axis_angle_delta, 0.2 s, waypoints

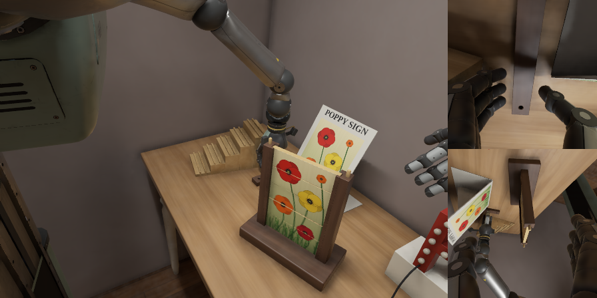R 627 -112 1130, -38 48 -79, -78 -62 0, 126, tips 0 -75 145, 23 74 147, 0 74 147, -23 74 147. L 574 345 809, 0 0 -100, 22 -98 0, 45, tips 0 32 145, 23 -30 147, 0 -31 147, -23 -31 147. Base. Camera 173 -411 1399, 24 82 -53, 96 -28 0

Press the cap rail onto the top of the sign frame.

right position: 0.0 0.0 0.0
left position: 0.0 -0.1 -0.6; rotation: -0.19 -0.37 -0.91 0.1; gripper: 4.5; thumb: 0.0 0.0 0.0; index: 0.0 0.0 0.0; middle: 0.0 0.0 0.0; ring: 0.0 0.0 0.0
base: 0.0 0.0 0.0
